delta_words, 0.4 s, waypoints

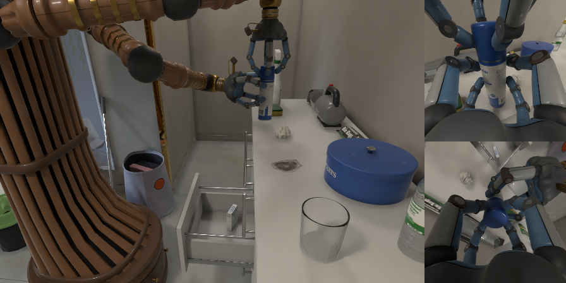R 207 177 1024, 0 100 0, 13 0 99, 50, tips 0 -33 177, 34 1 178, 0 36 179, -36 0 178. L 203 262 1022, 87 6 -49, -33 -68 -66, 65, tips 0 42 176, 40 -15 175, 7 -43 176, -39 10 175. Camera 869, -2 42 91, 100 4 0

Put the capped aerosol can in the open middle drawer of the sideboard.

R left 1 up 6 near 1 tipaway 0 close 14t500521489i466499481m500464480r535501480 L away 1 tipnear 1 close 14t500483493i475515489m493527488r524490489
